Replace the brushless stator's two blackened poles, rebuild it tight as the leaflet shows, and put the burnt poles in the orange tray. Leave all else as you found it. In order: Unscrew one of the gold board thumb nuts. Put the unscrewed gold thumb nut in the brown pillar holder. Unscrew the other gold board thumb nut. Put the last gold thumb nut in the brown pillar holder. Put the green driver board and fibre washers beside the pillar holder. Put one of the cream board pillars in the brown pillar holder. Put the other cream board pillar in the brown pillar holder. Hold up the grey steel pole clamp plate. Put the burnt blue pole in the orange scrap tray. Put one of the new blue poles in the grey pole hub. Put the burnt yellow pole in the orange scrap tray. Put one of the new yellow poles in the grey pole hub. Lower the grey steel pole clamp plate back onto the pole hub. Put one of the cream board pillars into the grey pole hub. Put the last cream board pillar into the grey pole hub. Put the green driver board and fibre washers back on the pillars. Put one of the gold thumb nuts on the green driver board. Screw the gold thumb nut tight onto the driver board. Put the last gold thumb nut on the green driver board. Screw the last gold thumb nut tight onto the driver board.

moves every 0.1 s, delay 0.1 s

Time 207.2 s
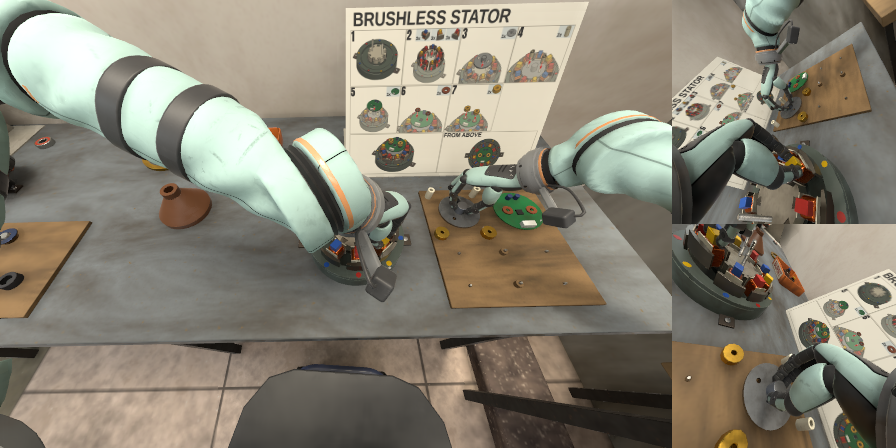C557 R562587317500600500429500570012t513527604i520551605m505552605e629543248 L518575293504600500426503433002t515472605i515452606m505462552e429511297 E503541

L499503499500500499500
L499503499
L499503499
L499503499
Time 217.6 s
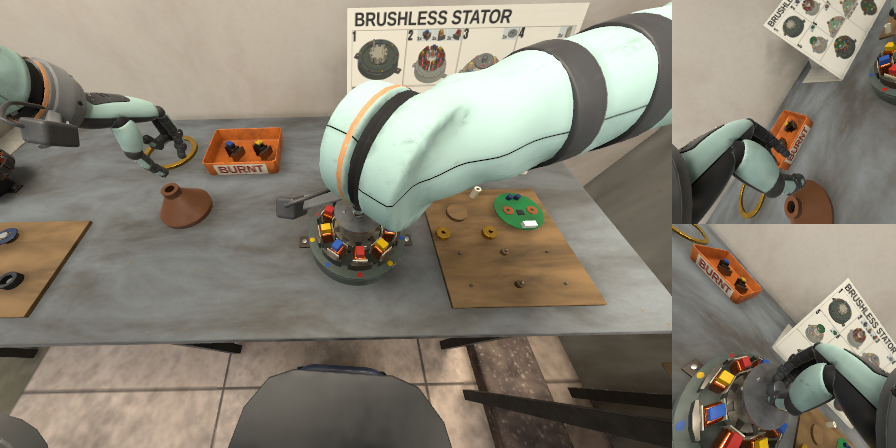C557 R509567303503600501505499600012t513527604i520550605m505552605e580512288 L438556317500600500468500405016t513481604i513441605m506464562e374517247 E503541

R501503499
R501503499
R501503499500500500500
R501503498
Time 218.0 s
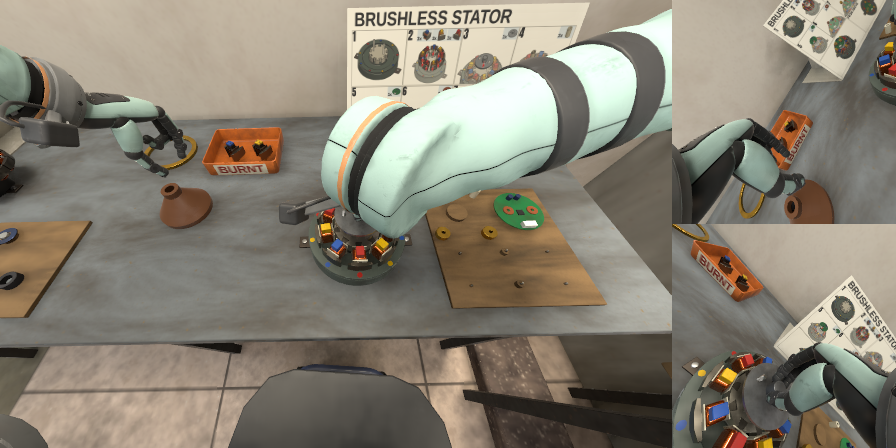C557 R509570303503600501505499600012t513527604i520550605m505552605e580514289 L438556317500600500468500405016t513481604i513441605m506464562e374517247 E503541

R500504498
R500504499
R501503499
R501503499
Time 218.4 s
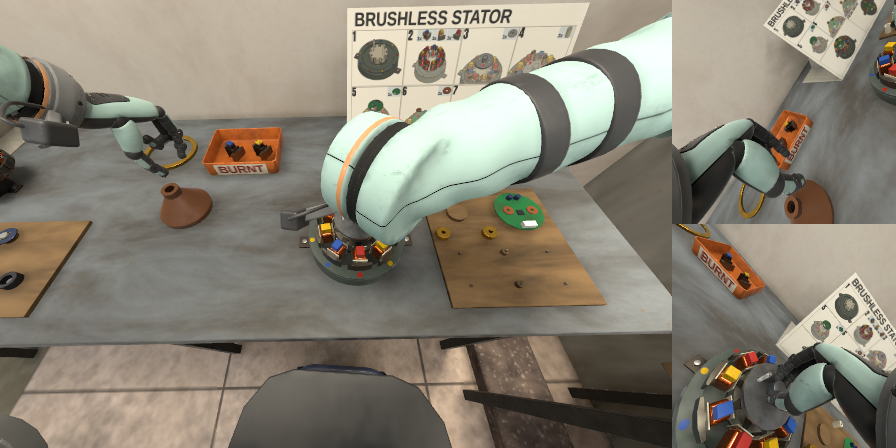C557 R509572303503600501505499600012t513527604i520550605m505552605e579515289 L438556317500600500468500405016t513481604i513441605m506464562e374517247 E503541

R501503498
R501503498
R501503499
R501503499t500516495
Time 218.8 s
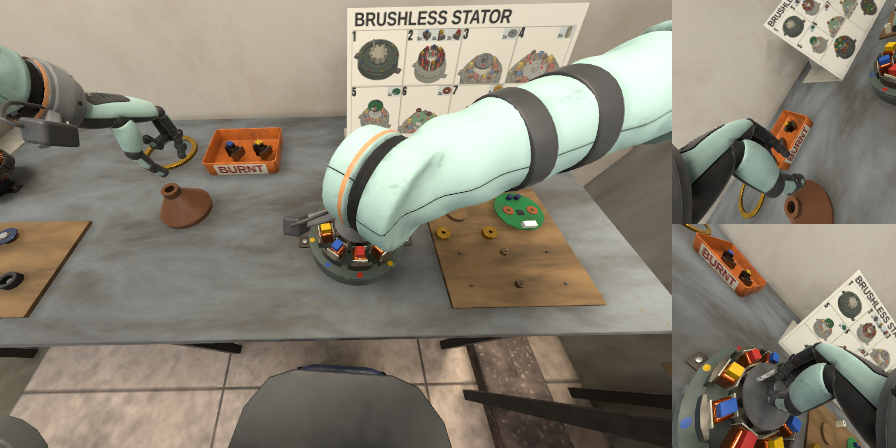C557 R509574303503600501505499600012t513527604i520550605m505552605e579516290 L438556317500600500468500405016t513481604i513441605m506464562e374517247 E503541

R501503499
R501503499
R501503499e501510503
R501502499e500508502
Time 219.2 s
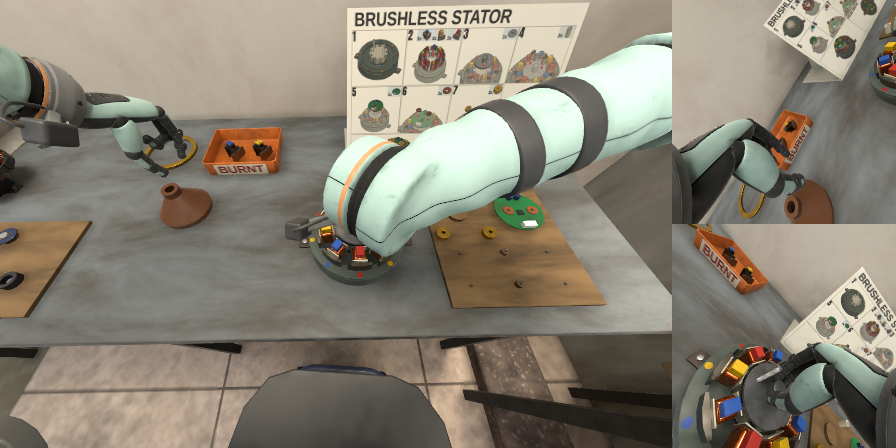C557 R509577303503600501505499600012t512527605i520550605m505553605e579519291 L438556317500600500468500405016t513481604i513441605m506464562e374517247 E503541

hold
hold
R501499498
hold
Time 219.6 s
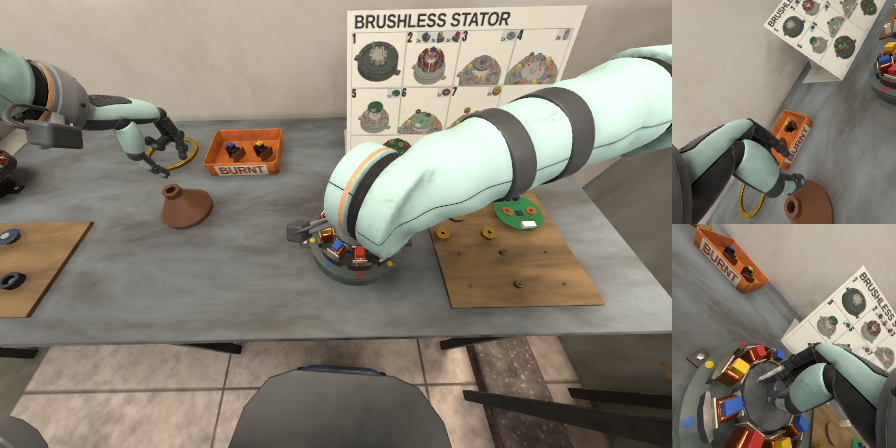C557 R509577303503600501505499600012t512527605i520550605m505553605e579519291 L438556317500600500468500405016t513481604i513441605m506464562e374517248 E503541

R501499499t500508498i499496499m500496499
Rt501500500i500499500m500499500
Rt500499500i500501500m500501500
Rt500498500i500502500m500502500
Rt500498500i500502500m500502500
Rt500498500i500503500m500503500
R501495499t500494500i500507500m500506500
R501491499i500506500m500504500
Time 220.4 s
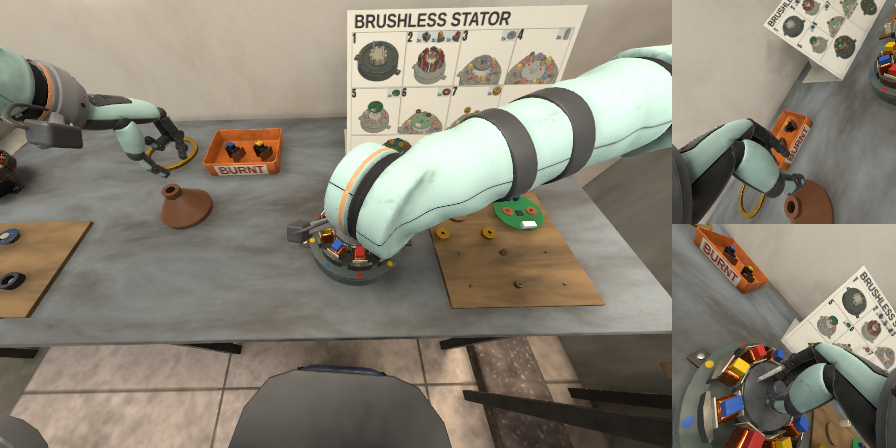C557 R509577303503600501505499600021t512523605i520555605m505557605e579519291 L438556317500600500468500405016t513481604i513441605m506464562e374517247 E503541

R500487498
R500481498t500499500
R501477499
R501476499
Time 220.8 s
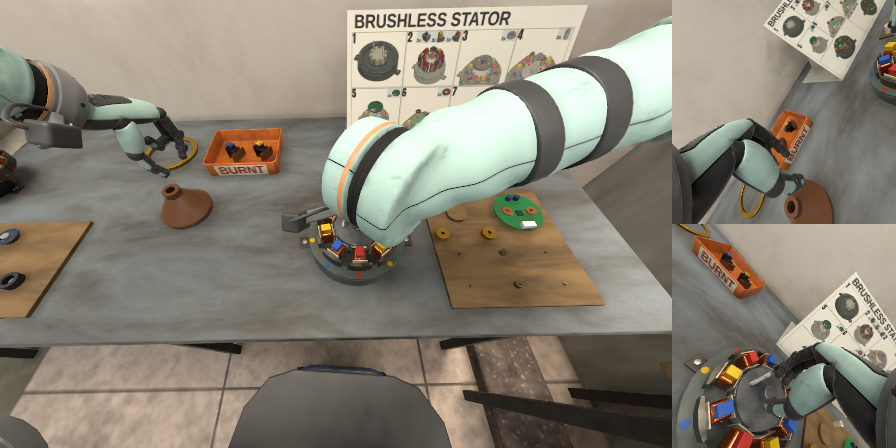C557 R509570303503600501505499600028t512519605i520559605m505559605e580514289 L438556317500600500468500405016t513481604i513441605m506464562e374517247 E503541

R506480502
R515485508
R527493515500499500500e531515495
R538502522500498501500e542530492
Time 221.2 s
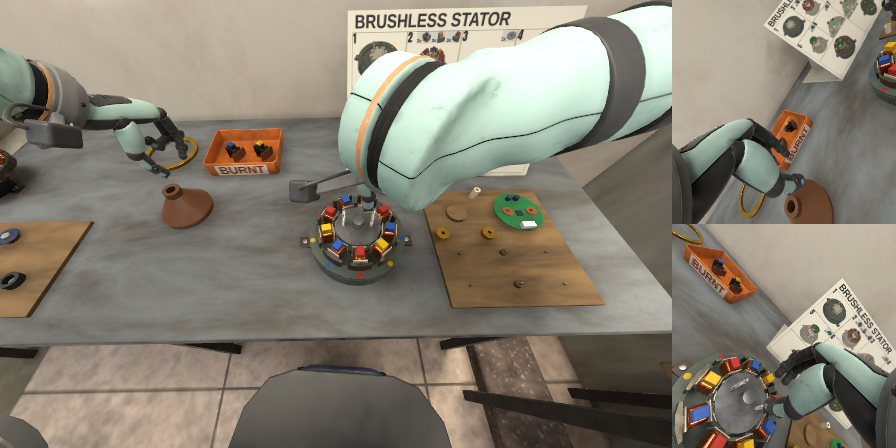C557 R515563307503600501504499600028t512519605i520559605m505559605e588513286 L438556317500600500468500405016t513481604i513441605m506464562e374517248 E503541

R545510526
R546514527500498501500
R544518525500498501500
R543521525501498501500
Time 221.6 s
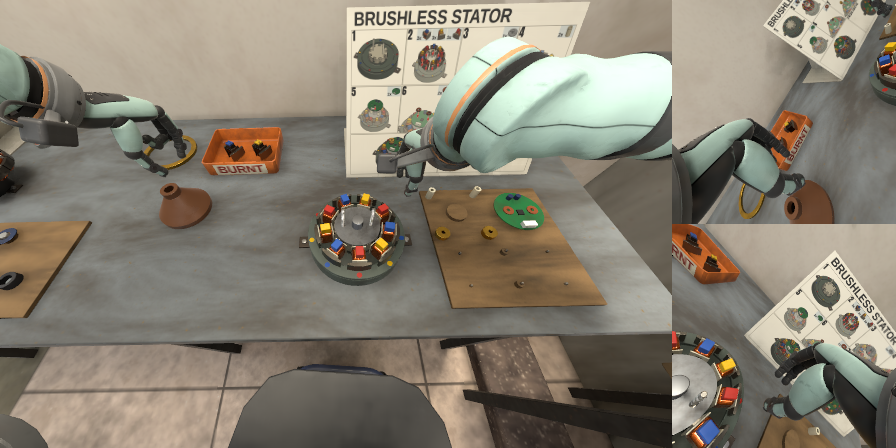C557 R534570319501600500501500600028t512519605i520559605m505559605e607527278 L438556317500600500468500405016t513481604i513441605m506464562e373517247 E503541

R540523523501498501500
R535525520
R525524514500499500500
R513518507
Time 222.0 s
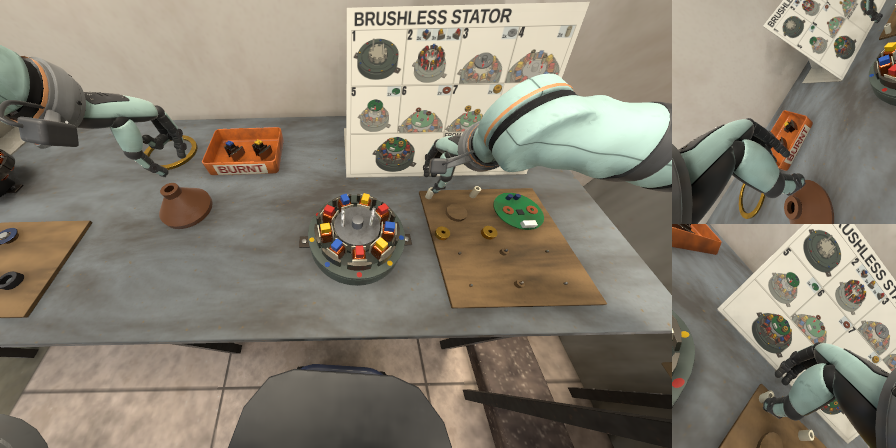C557 R549581328500600500499500600027t512519605i520559605m505559605e617537270 L438556317500600500468500405016t513481604i513441605m506464562e373517247 E503541

R504511501
hold
R500499499
hold
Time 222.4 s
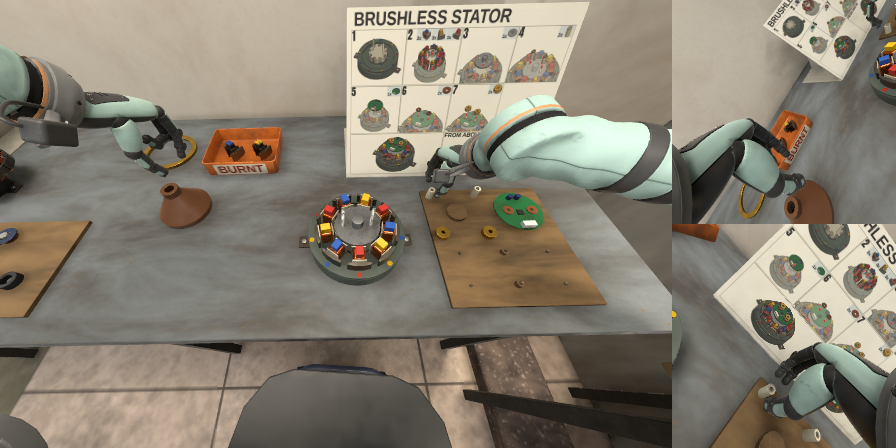C557 R551584328500600500499500600027t512519605i520559605m505559605e617539269 L438556317500600500468500405016t513481604i513441605m506464562e373517247 E503541

hold
hold
hold
R499499499
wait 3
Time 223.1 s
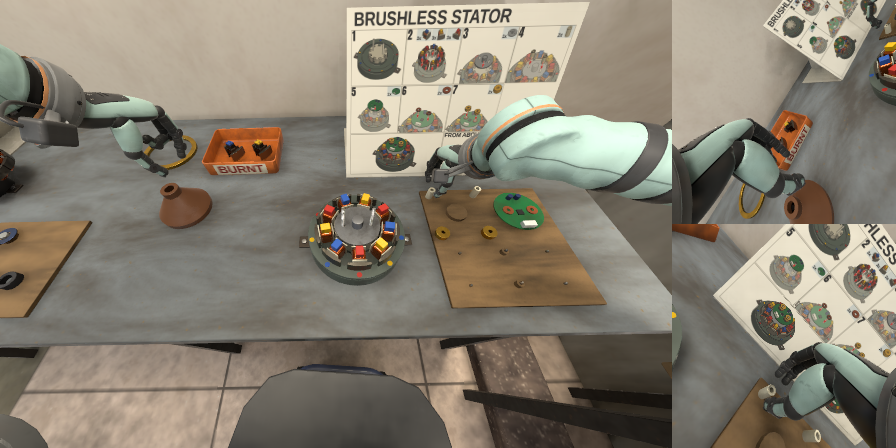C557 R550584328500600500499500600027t512519605i520559605m505559605e617539269 L438556317500600500468500405016t513481604i513441605m506464562e373517247 E503541

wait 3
R500503499
R500508499
R500508499
R501506499
